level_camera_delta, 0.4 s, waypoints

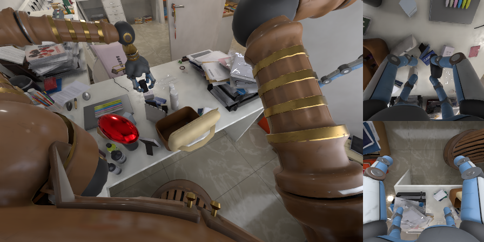R 564 263 297, 0 100 0, -96 0 29, 195, tips 0 -110 179, 109 0 179, 0 109 179, -109 0 179. L -230 486 599, 1 100 9, -97 -1 26, 58, tips 0 41 179, 34 0 177, 0 -37 177, -41 -2 179. Camera 738, 0 82 57, 100 0 0

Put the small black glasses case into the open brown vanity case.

R500500500500500500500 L593494389515502513485t500496499i500500500m500499500r506503498
